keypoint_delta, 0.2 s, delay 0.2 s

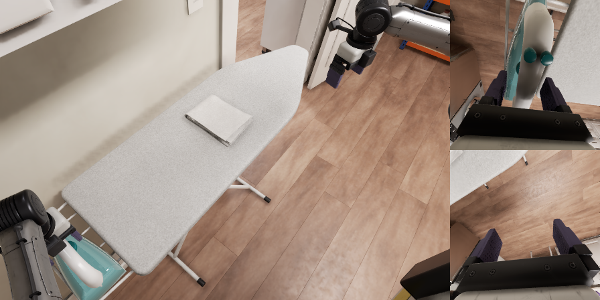R 351 515 639, 0 100 0, 81 0 59, 94. L -362 656 197, 0 100 0, 63 0 78, 62. Base. Camera 1640, 2 81 58, 100 -2 0

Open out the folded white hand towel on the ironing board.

R500500500 L511438500498499504496499506 B500500500
